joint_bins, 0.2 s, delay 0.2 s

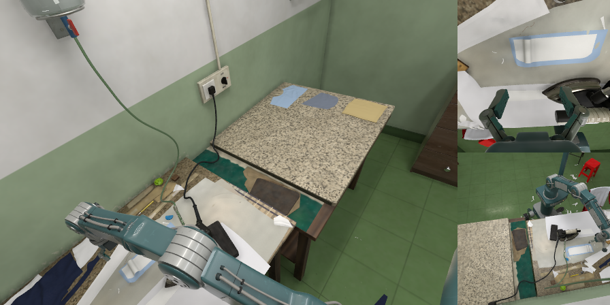R joints 1 55 48 -1 78 19, 696 -13 945, -1 -1 -100, -34 -94 1, 70. Base. Camera 128 118 1636, 37 -64 -67, -91 -38 -15

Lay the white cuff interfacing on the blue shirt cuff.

131 108 149 128 126 125 254 128 128 128
